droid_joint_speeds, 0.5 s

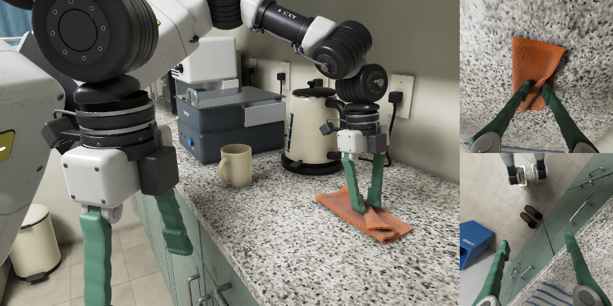R joints 155 1 -88 105 -84 30 -164, 433 20 1044, 0 0 -100, 0 100 0, 124. L joints -14 139 24 86 -44 33 89, 657 476 928, 12 -12 -99, 70 71 0, 25. Torso joints 335. Camera 624 -206 1289, -35 87 -35, 94 35 -5

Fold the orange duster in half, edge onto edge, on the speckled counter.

[0.00, 0.00, 0.00, 0.00, 0.00, 0.00, 0.00, 0.00, 0.00, 0.00, 0.00, 0.00, 0.00, 0.00, 0.00, 0.44, 0.000]
